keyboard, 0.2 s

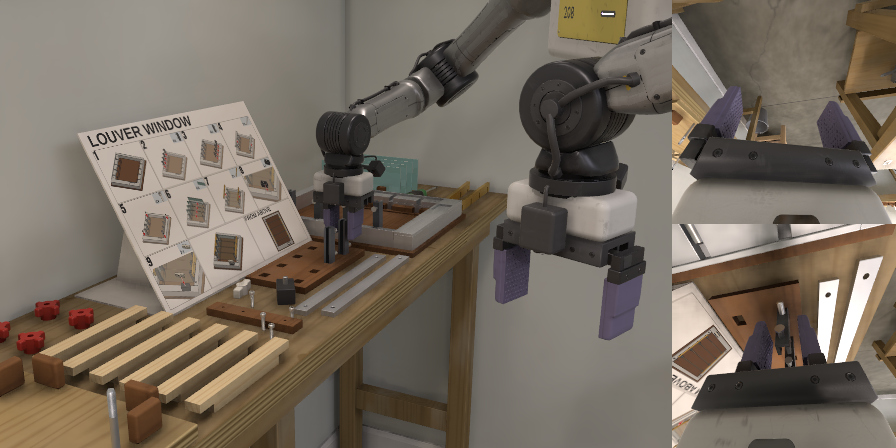R 12 395 1315, 0 100 0, 89 0 -46, 34. L 197 255 624, 0 100 0, 66 0 -75, 94. Base. Camera 453, 0 28 96, 100 0 0

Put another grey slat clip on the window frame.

R> f1 x6
